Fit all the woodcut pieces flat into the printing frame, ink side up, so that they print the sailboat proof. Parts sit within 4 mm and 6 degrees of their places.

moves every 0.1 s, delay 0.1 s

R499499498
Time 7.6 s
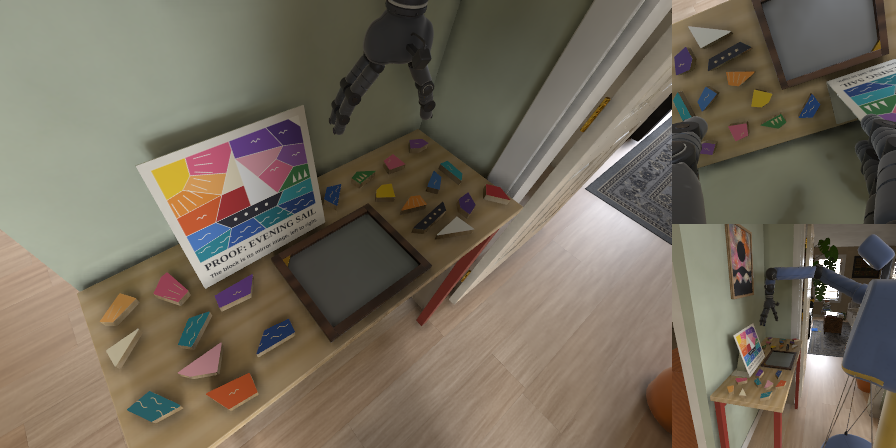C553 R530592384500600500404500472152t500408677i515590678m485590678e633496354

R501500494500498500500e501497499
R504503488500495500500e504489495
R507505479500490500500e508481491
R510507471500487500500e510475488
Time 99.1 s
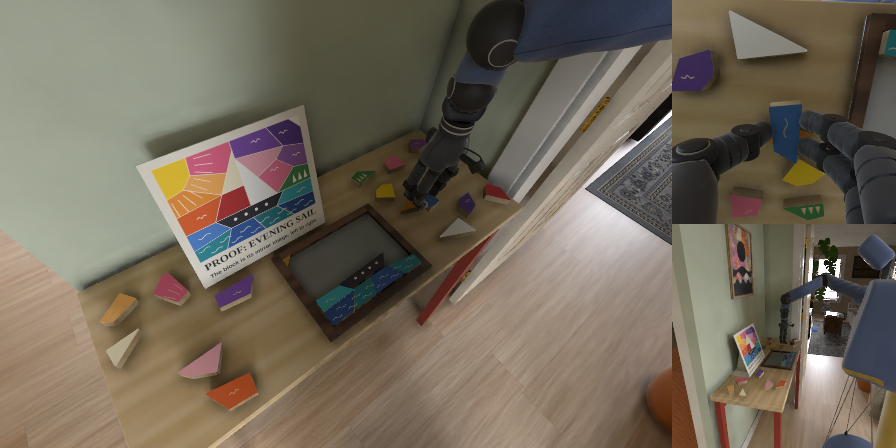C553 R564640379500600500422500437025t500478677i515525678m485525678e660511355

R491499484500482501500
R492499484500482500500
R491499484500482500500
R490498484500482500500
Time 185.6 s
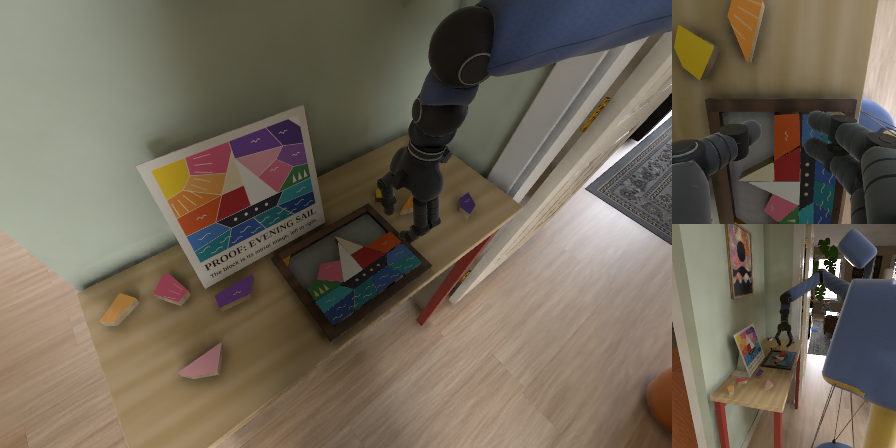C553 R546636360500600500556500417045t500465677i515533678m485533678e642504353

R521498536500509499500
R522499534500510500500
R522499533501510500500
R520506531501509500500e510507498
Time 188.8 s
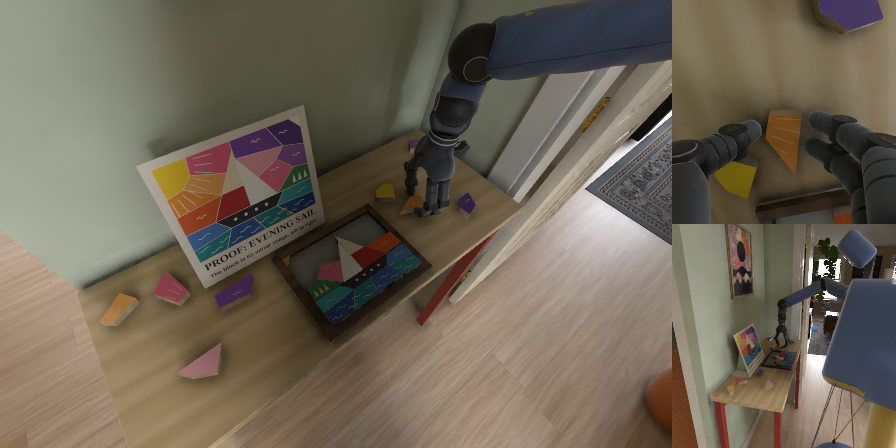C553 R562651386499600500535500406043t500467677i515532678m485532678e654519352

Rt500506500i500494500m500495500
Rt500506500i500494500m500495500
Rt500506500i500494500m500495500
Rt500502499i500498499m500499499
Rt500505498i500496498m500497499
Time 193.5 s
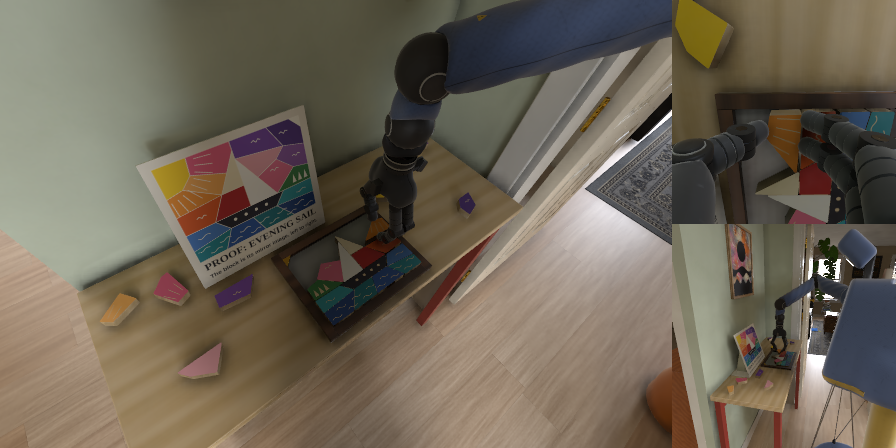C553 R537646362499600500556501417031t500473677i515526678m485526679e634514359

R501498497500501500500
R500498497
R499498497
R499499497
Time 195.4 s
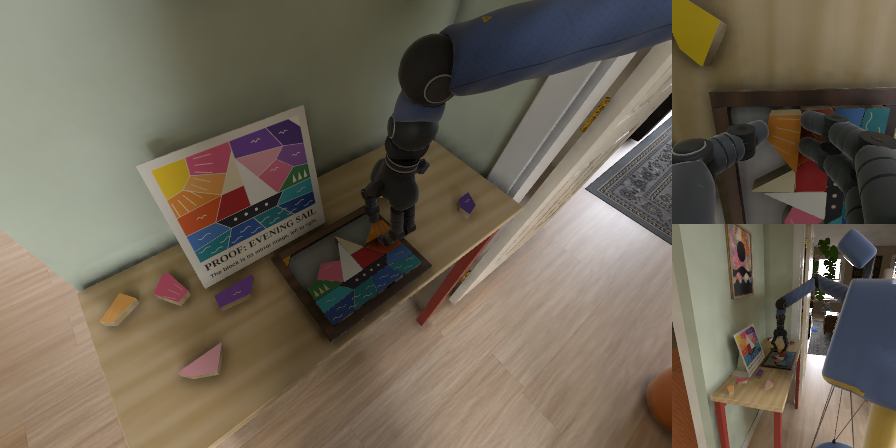C553 R537646360498600500556501417031t500473677i515526678m485526679e636515358

R499499499
hold
Rt500504498i500497499m500498499
Rt500501500i500499500m500499500
Rt500499500i500501500m500501500
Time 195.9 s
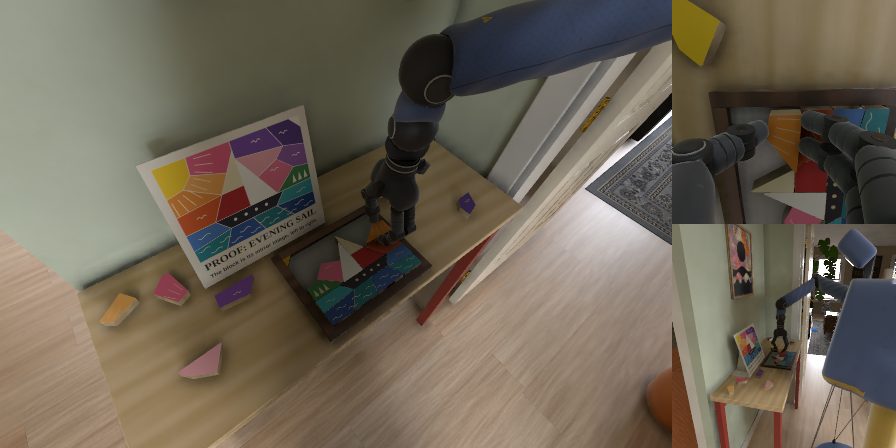C553 R537646360498600500556501417032t500472677i515526678m485527678e636515358

Rt500498500i500502500m500502500
Rt500497500i500504500m500504500
Rt500496500i500505500m500505500
Rt500495500i500506500
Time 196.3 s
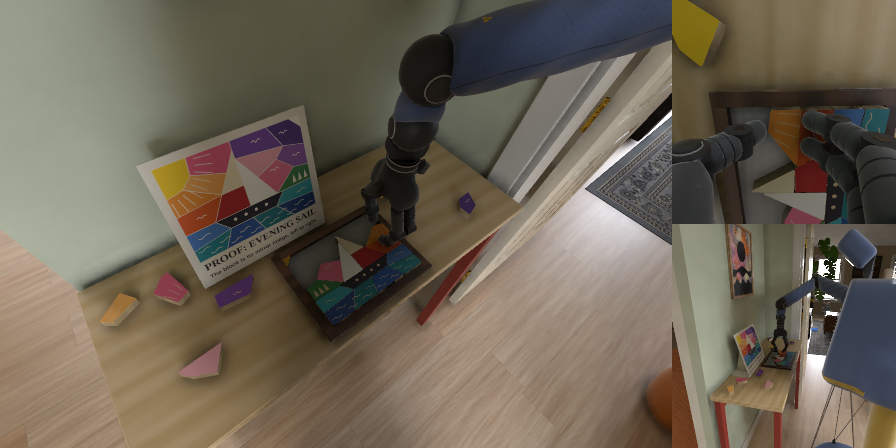C553 R537646360498600500556501417037t500469677i515529678m485530679e636515358

Rt500497500
Rt500499499
Ri500502499m500500499
hold
Ri500499500
hold
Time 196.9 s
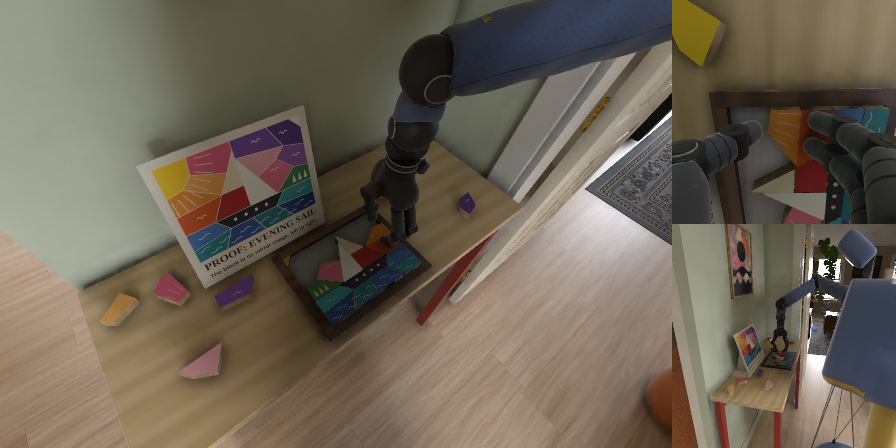C553 R537646360498600500556501417044t500466676i515533678m485532678e636515358

hold
R500489498t500491500i500508500m500509500
R502480500t500486500i500514500m500514500e505488495
R506476511500496499500
R511477523500492499500m500507500
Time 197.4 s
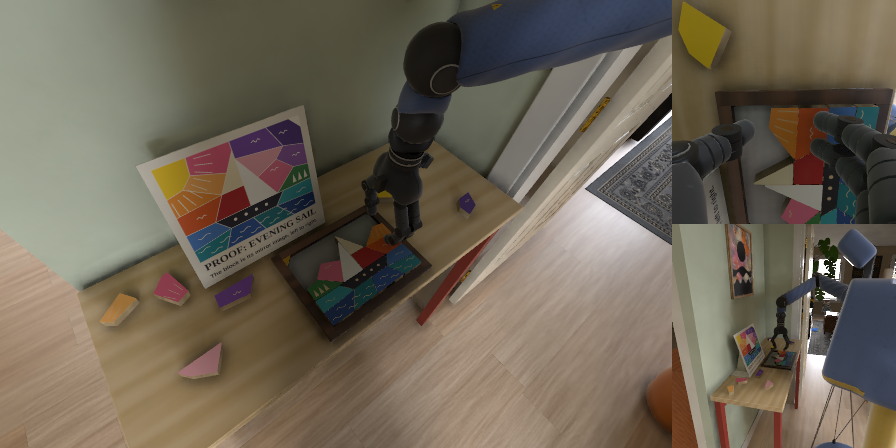C553 R538641361499600500557501418063t500456676i515542678m485542678e637512357

R515484533501489498500
R517490539501486498500
R518497540501486498500e506497496
R519500542502486498500e504498497
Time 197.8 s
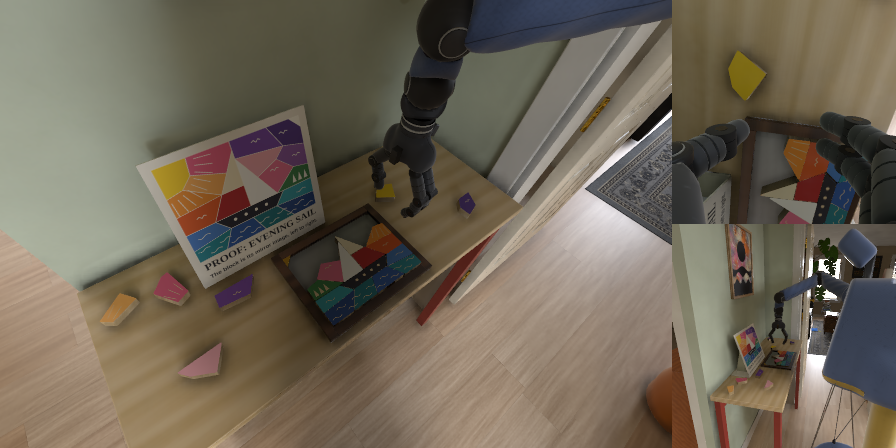C553 R545635377500600501571500429071t500452676i515546678m485546678e641508355

R518499542502486498500e503499499
R518498542503486498500e502499500
R518498543503486499500e501500500
R520499542503486499500
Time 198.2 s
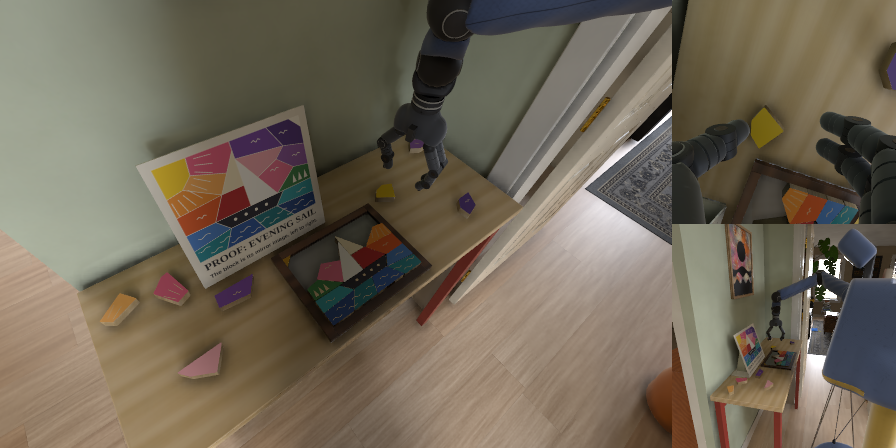C553 R553636396502600503584500446071t500452676i515546678m485546678e642506354

R521500542503486499500
R521500541503486499500
R519499541503485499500e503514503
R518498540503486498500e502516504
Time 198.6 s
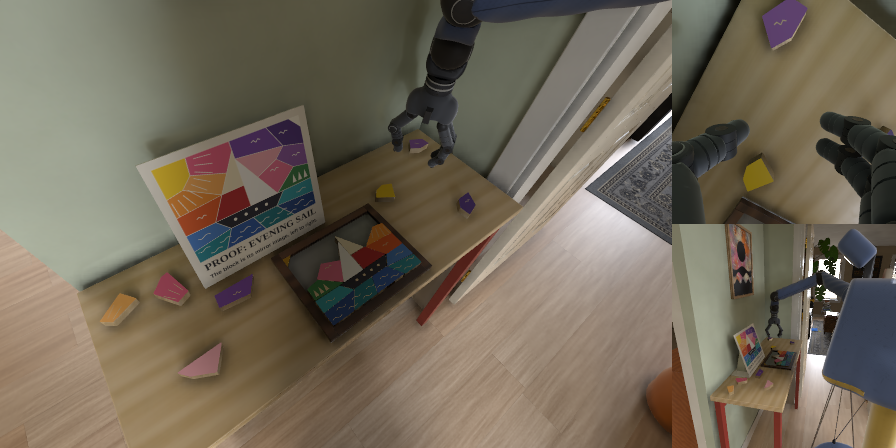C553 R562636416502600506594500466071t500452676i515546678m485546678e643506353

R519498541503486499500e498510504
R518498541503486499500e498512504
R516505538503487499500e499521506
R514512533503489499500
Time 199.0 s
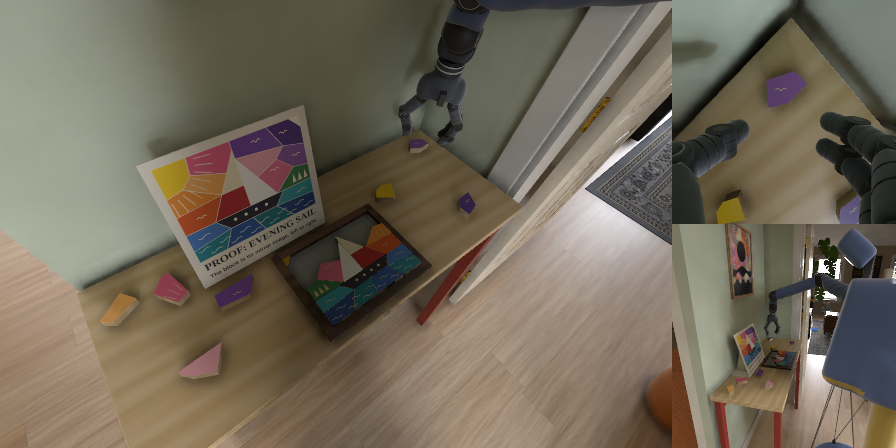C553 R570636435501600509599500488071t500452676i515546678m485546678e643511355

R508516521503493500500
R502516507502497500500
R500510500
hold
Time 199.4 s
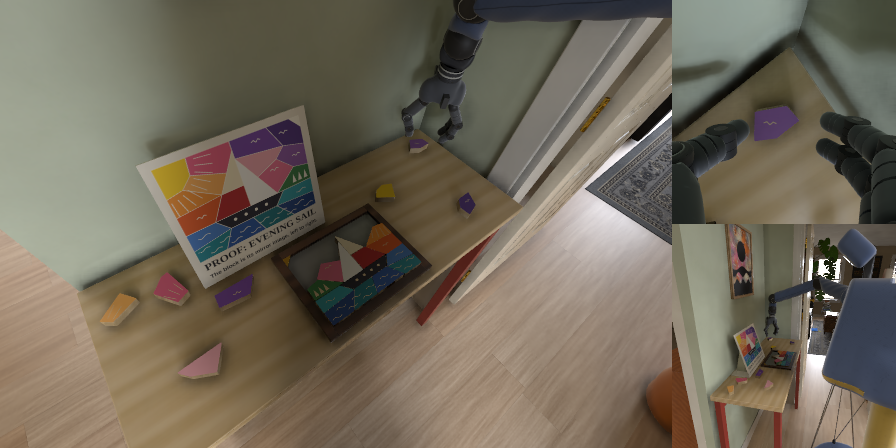C553 R574644443501599511600500497071t500452676i515546678m485546678e642517357

hold
hold
hold
R498501500
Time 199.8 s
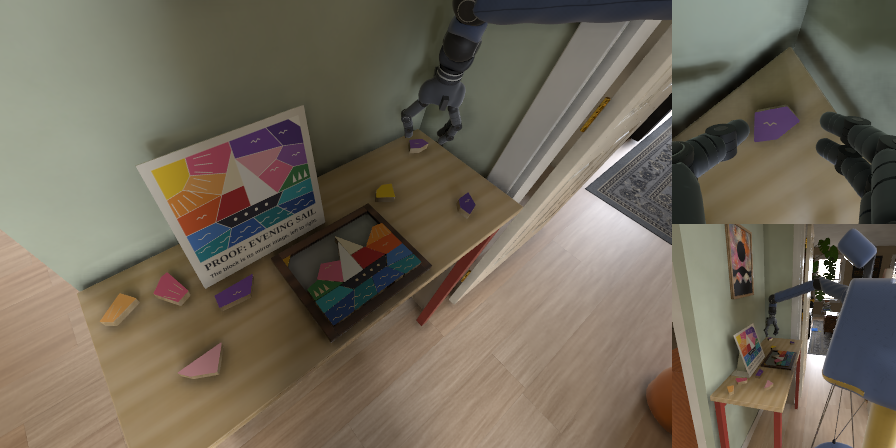C553 R574644443501599512600500497071t500452676i515546678m485546678e642518357

R497504500
R497507500501500500500
R498508501
R498509500
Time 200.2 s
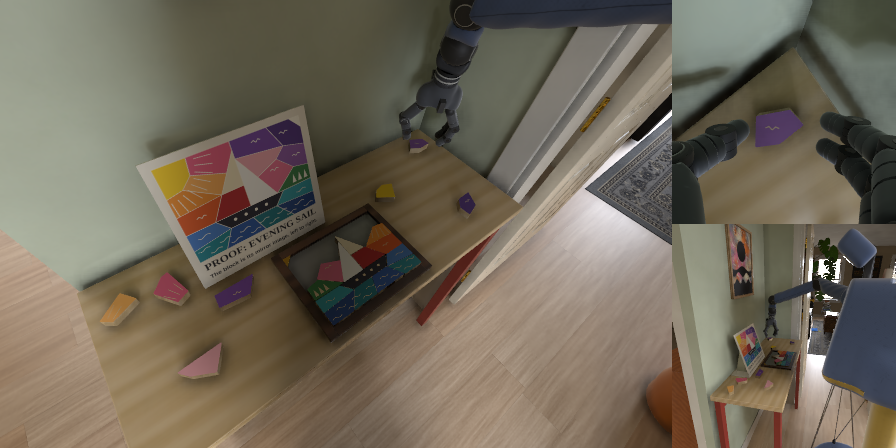C553 R573647443501599512600500497071t500452676i515546678m485546678e641519358

R498510498
R499507498
R500504498
hold
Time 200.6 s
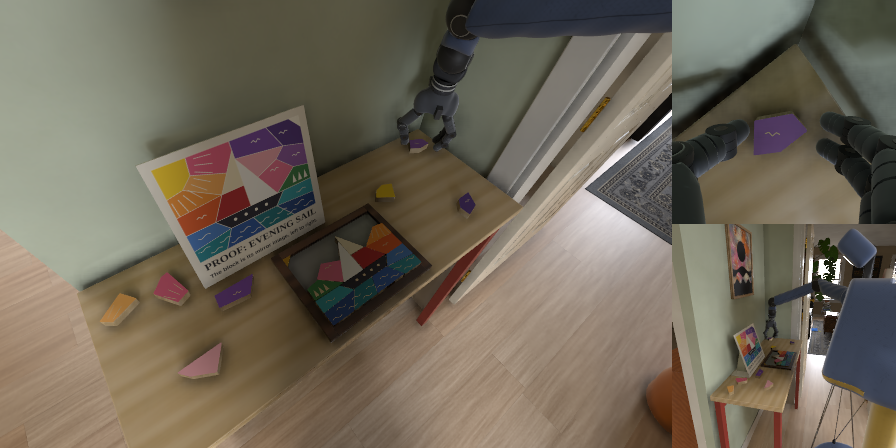C553 R572651444501599513600500497071t500452676i515546678m485546678e640522358

hold
hold
Rt500505500i500495500m500495500
hold
Rt500505500i500495500m500495500
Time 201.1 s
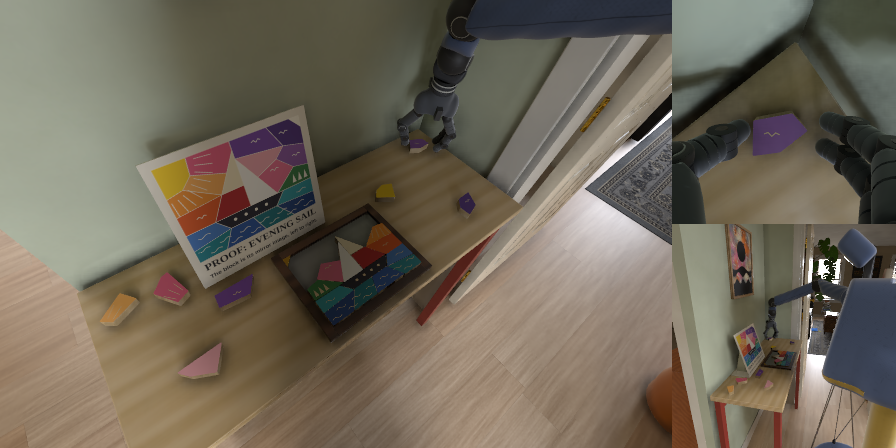C553 R573651443501599513600500497067t500455676i515544678m485544678e641522358

Rt500505500i500495500m500495500
Rt500505500i500495500m500495500
Rt500505500i500495500m500495500
Rt500505500i500495500m500495500
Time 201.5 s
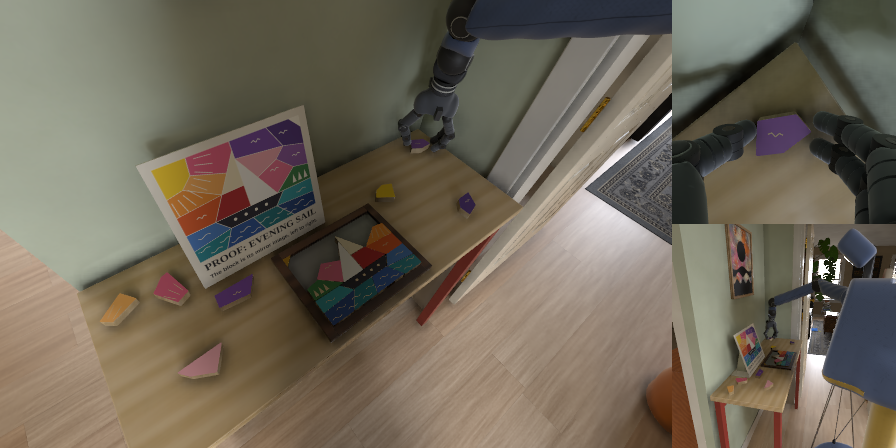C553 R573651443501599513600500497055t500461677i515538678m485538678e641522358

Rt500505500i500495500m500495500
Rt500505500i500495500m500495500
Rt500505500i500495500m500495500
Rt500505500i500495500m500495500
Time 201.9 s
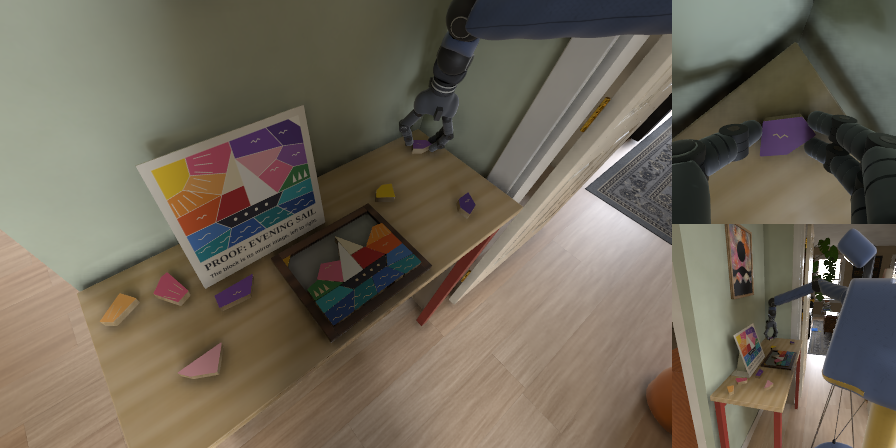C553 R573651443501599513600500497044t500466677i515533678m485532678e641522358

Rt500501500i500499500m500499500
Rt500504499i500497499m500498499
Rt500507498i500495499m500496499
hold
Rt500508498i500493498m500495499
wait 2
R499489500
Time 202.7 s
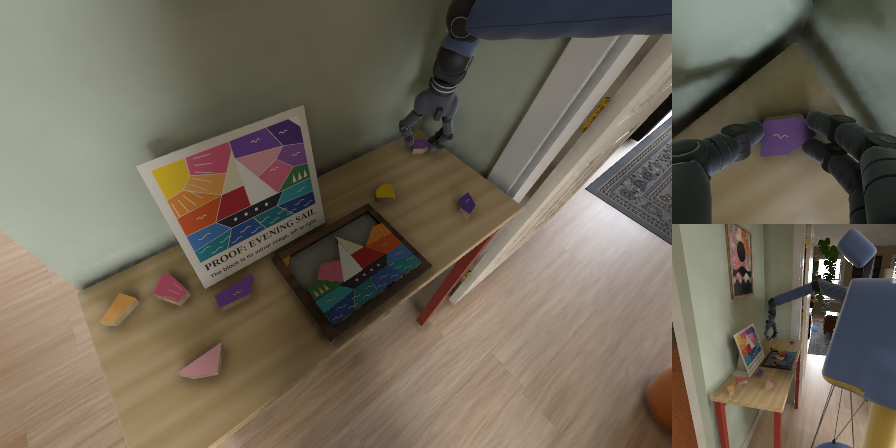C553 R573651443501599513600500497041t500468677i515532678m485531678e641522358

R498480498500499500500
R496474488500498500500
R494474476500497500500
R493480465500495500500
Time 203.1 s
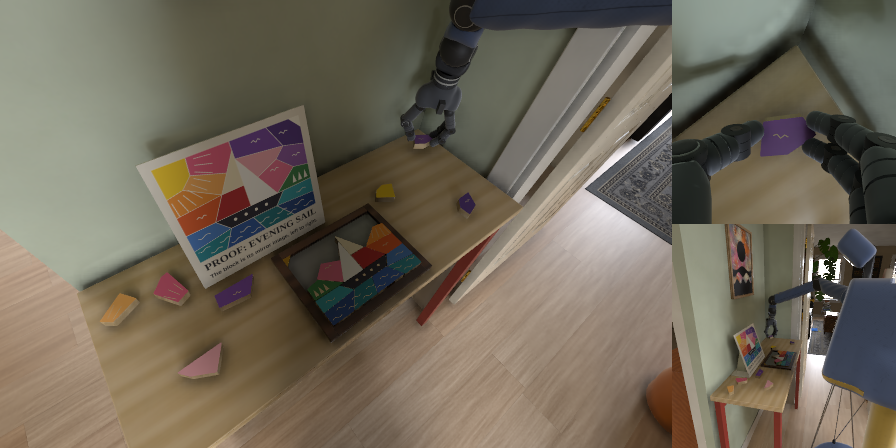C553 R572645441500599513600500498041t500468677i515532678m485531678e642519357

R491487457500493500500e517491490
R489493454499493500500e514493491
R487495454499493500500e512496493
R486497454499493500500e510498494
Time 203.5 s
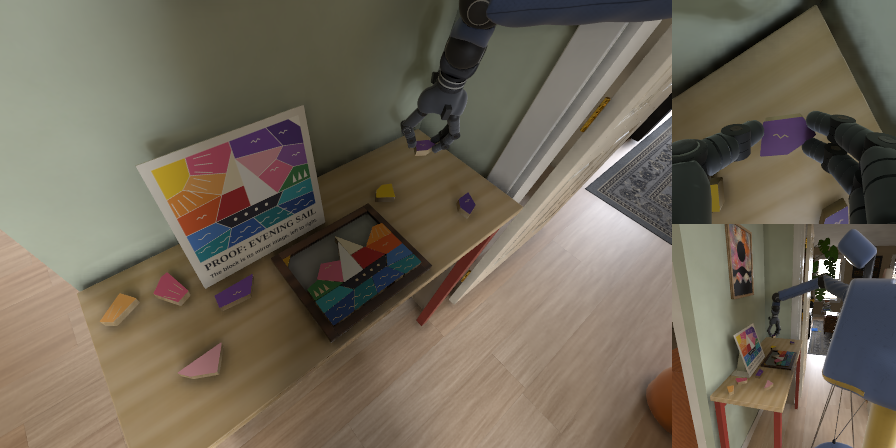C553 R568639424499599513600500507041t500468677i515532678m485531678e650513352

R485498454499493500500
R484501456499493500500
R481501457499493500500
R479500458499493500500
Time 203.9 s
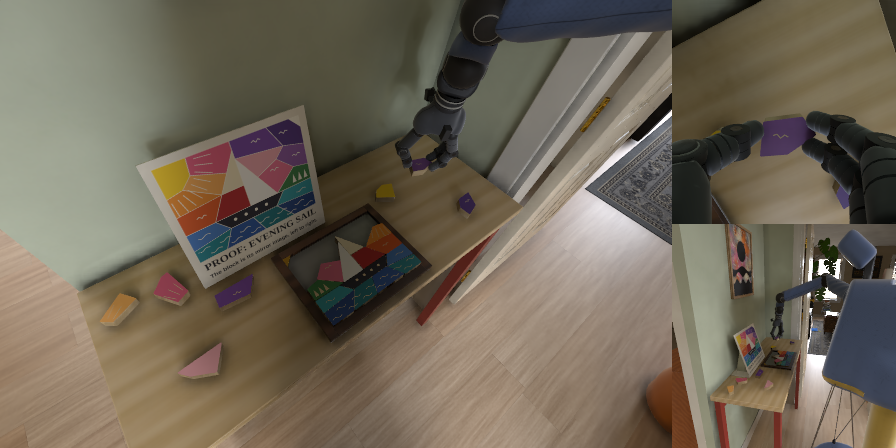C553 R562638405498599513598500518041t500468677i515532678m485531678e655512350

R477497458499492500500e494496503
R476495459499492500500e491494504
R475495460499493500500e488496505
R474498461499493500500e486499506
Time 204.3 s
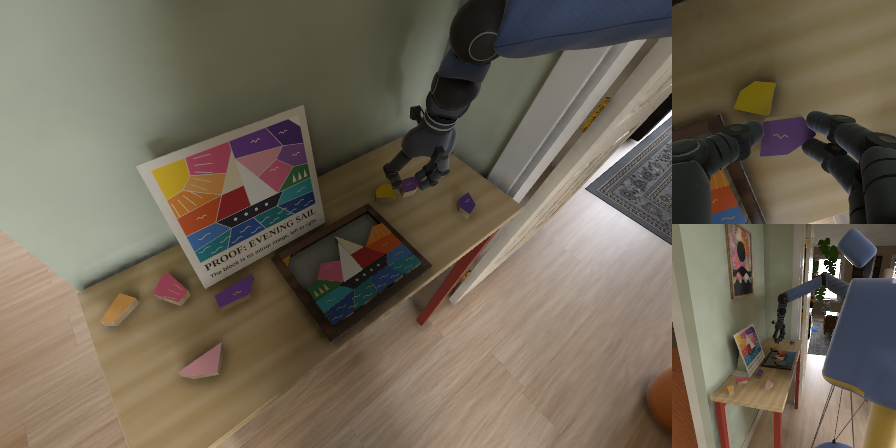C553 R553638387496599513596500529041t500468677i515532678m485531678e652510351

R472499463499492500500e483499507
R471500463499492500500e479499508
R470500463500493500500e477500509
R469501464500493500500e474500511
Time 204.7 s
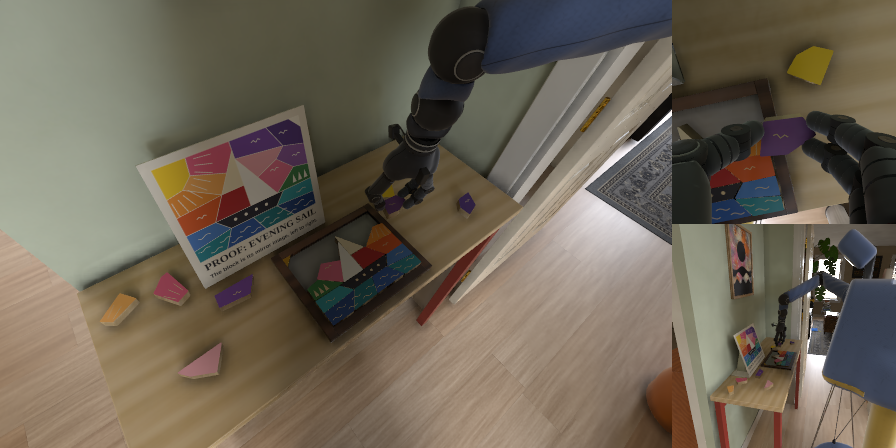C553 R542638370495599512592499540041t500468677i515532678m485530678e643508354

R469502465499493500500e471501511
R468501466499493500500e469500510
R466499466499493500500e467500509
R464497467500492500500e464498509
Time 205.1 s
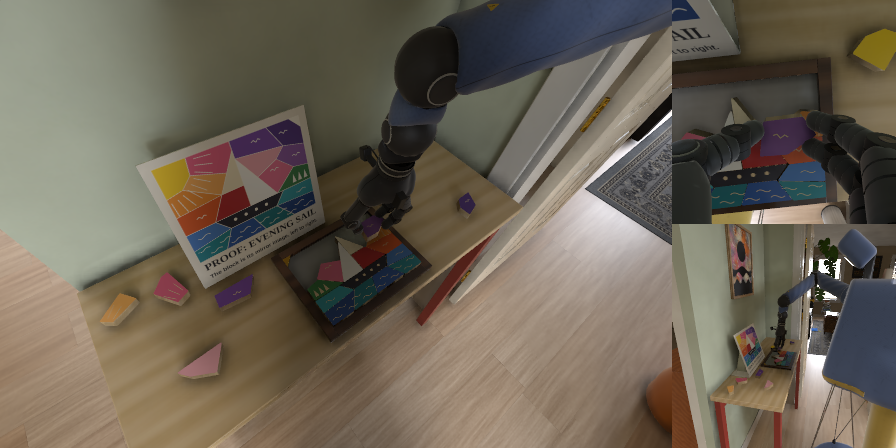C553 R528639355495599511587499549041t500468677i515532678m485530678e628507358

R464498468500492500500e461499509
R463500469499493500500e461501508
R463502471499494501500e460503506
R465503475500494501500
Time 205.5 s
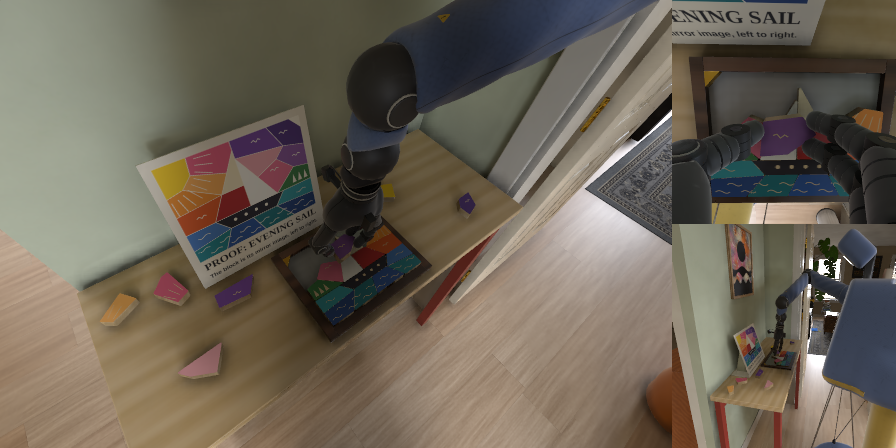C553 R512639341494599510581499559041t500468677i515532678m485530678e609505362

R468503478500494500500
R477508484500495500500
R487510491
R495506496
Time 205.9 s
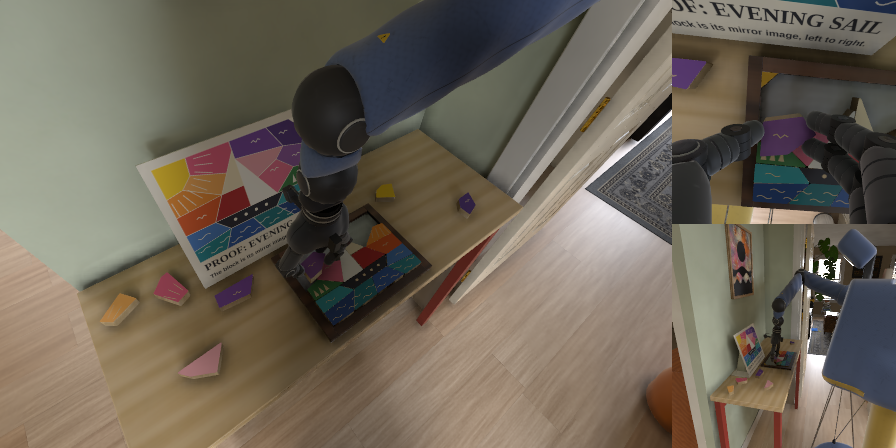C553 R499642331493599510575499566041t500468677i515532678m485530678e592507363

hold
hold
R498499499499499500500t500507498i500495499
R497499500t500506498m500496499
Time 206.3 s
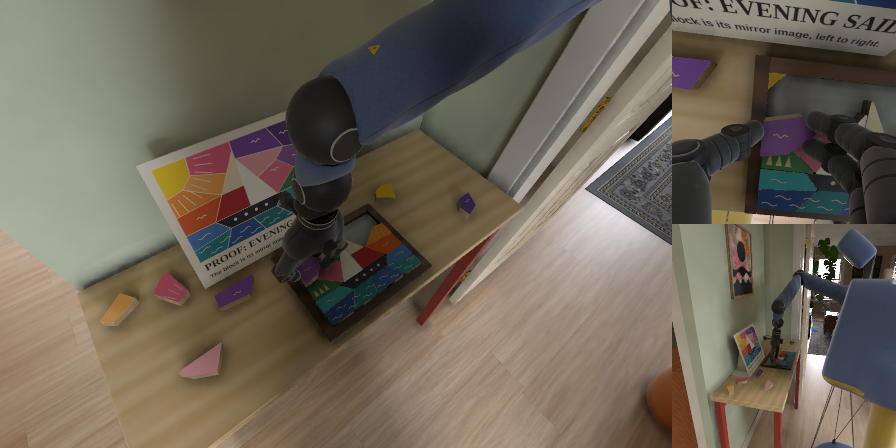C553 R498644331492599510575500566041t500468677i515532678m485530678e590509364

R497501501499500500500i500496499m500497499
R497502501t500505499
R498503500t500504499
R500503499
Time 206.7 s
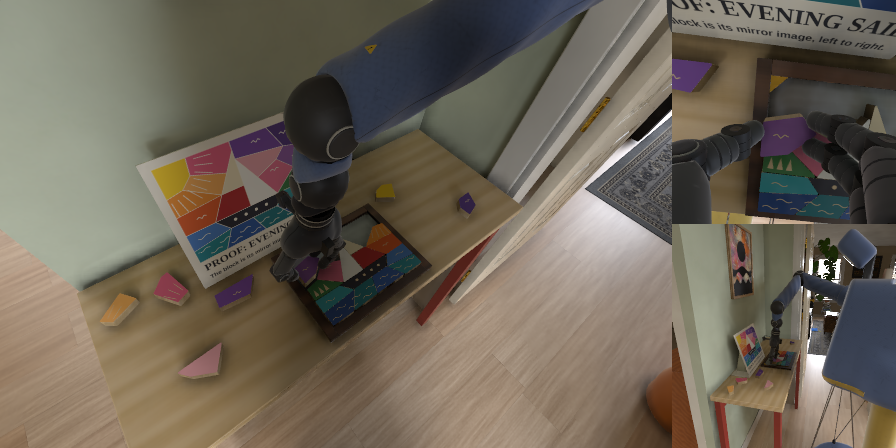C553 R497645331492599508575501566041t500468676i515532678m485531678e590510364

R500503499
hold
R499500498m500498500
Ri500496500
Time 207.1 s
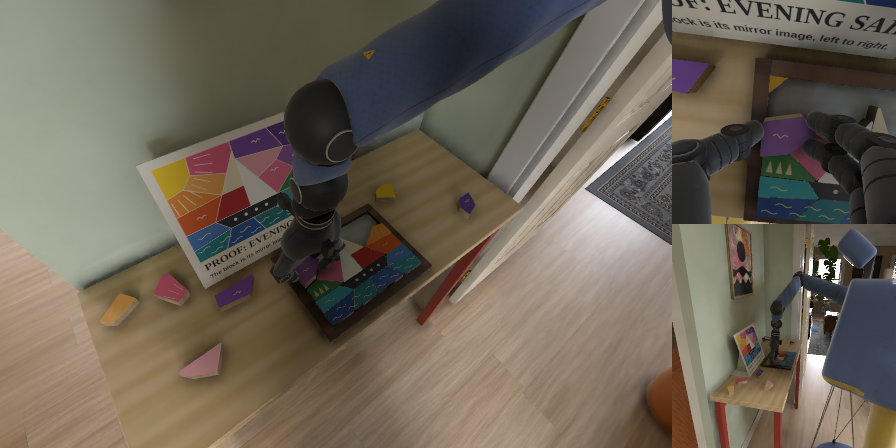C553 R497646331492599508575501566041t500467676i515532678m485531678e590511364

hold
hold
R500499499i500496499
R501499499
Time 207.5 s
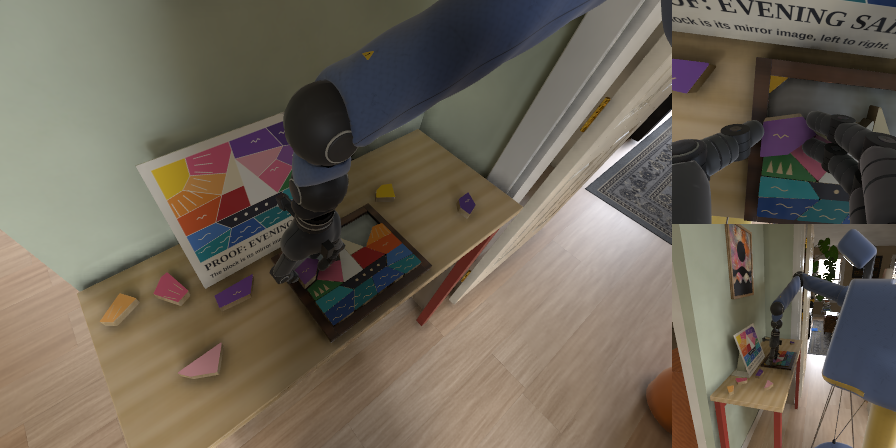C553 R497646331492599508575501566042t500468676i515532679m485531678e590511364

R501499498
R501499498
R501499498500500499500
R501499499
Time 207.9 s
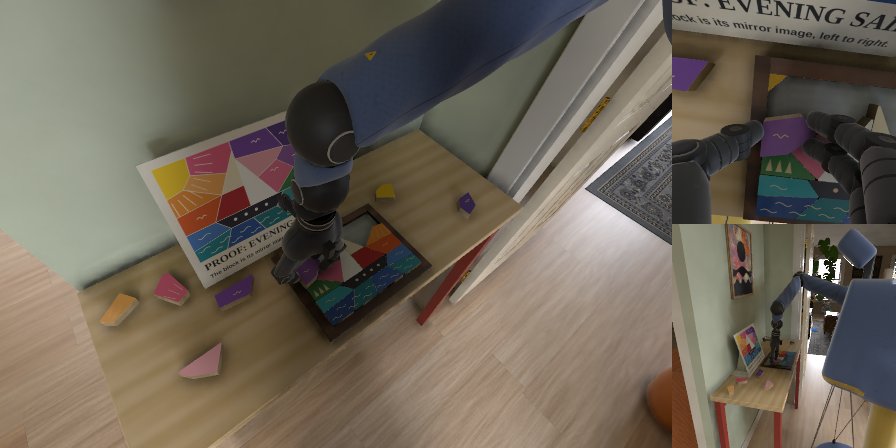C553 R498646331492599508575501566041t500468676i515532678m485531678e591511364

hold
hold
hold
Rt500502500i500498500m500499500
Rt500501500i500500501m500499500
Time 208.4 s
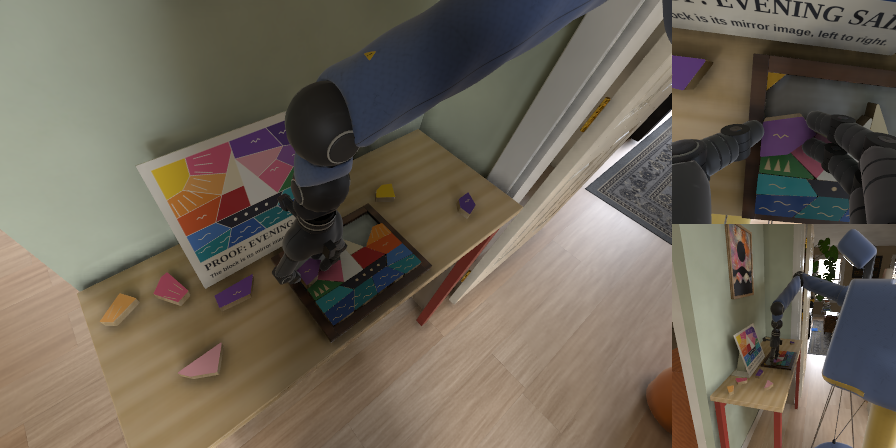C553 R498646331493599508575500566042t500467676i515532678m485531678e591511364

Rt500499500i500502500m500502500
Rt500497500i500503500m500503500
Rt500496500i500504500m500504500
Rt500496500i500504500m500504500
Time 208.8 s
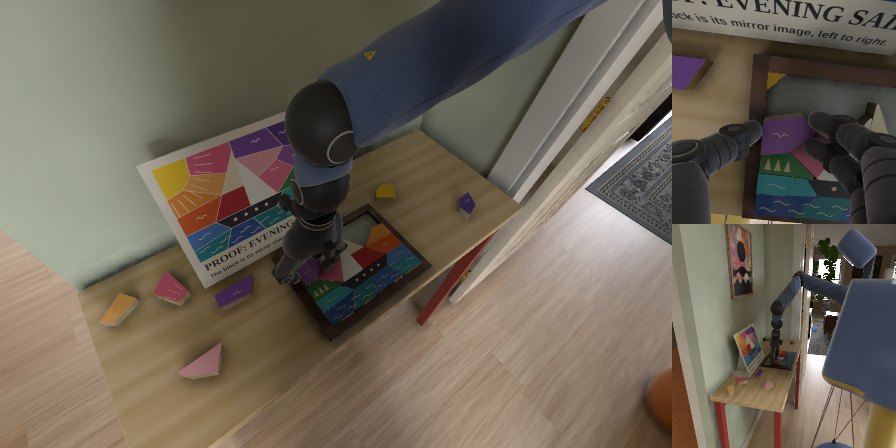C553 R498646331493599508575500566046t500465677i515535679m485533678e591511364

hold
Rm500502500
hold
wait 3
R499490499
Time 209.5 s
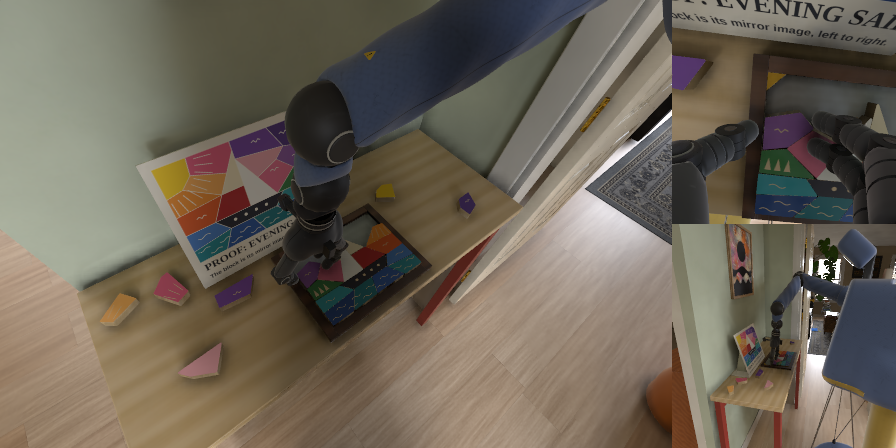C553 R498646331493599508575500566053t500462677i515538679m485536678e591511364

R499480497500501500500e505486496
R496476490499506500500i500500499m500501500e498482495
R491478483499512499500i500499499e489486496
R487485478499516499500e479492497
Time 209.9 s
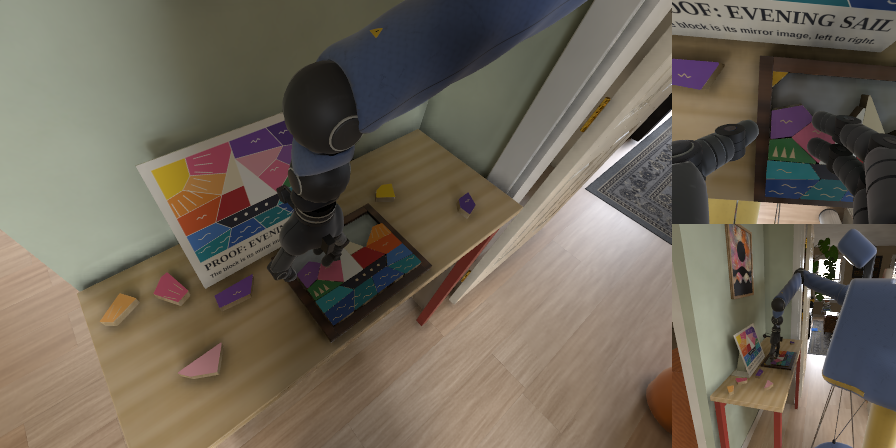C553 R497638328493599508579501561053t500462677i515538678m485537678e590506363

R486493475499517499500
R484496476499518499500
R484499477499518499500
R483499478499518499500
